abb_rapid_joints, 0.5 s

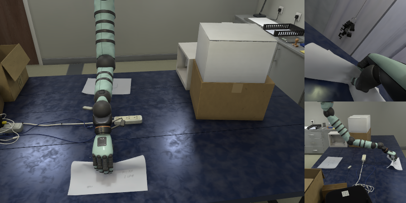R joints 10 29 59 -3 -39 0, 685 -88 274, 21 -2 -98, 97 -11 21, 0, tips 16 45 122, 21 58 125, 5 57 125, -11 53 122, -30 54 109. Torso joints 286. Base. Camera 1353 -99 1019, -81 22 -55, 25 97 2
MoveAbsJ [9.7,29.0,58.6,-3.4,-38.6,-0.3], vmax, fine, tool0;
g_MoveTo 0.0;
Set_thumb [15.6,44.6,122.1];
Set_index [21.4,57.7,124.7];
Set_middle [5.0,56.9,124.6];
Set_ring [-11.3,53.2,121.7];
Set_little [-29.6,54.2,109.3];
Set_torso [285.5];
Set_base [0.0,0.0,0.0];

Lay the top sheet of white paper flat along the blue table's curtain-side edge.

MoveAbsJ [9.7,29.4,56.4,-3.3,-36.8,-0.4], vmax, fine, tool0;
g_MoveTo 8.4;
Set_thumb [14.6,34.5,124.2];
Set_index [21.4,58.8,124.9];
Set_middle [5.0,58.9,124.6];
Set_ring [-12.3,60.2,121.7];
Set_little [-30.6,60.2,109.3];
Set_base [-0.3,0.0,0.0];
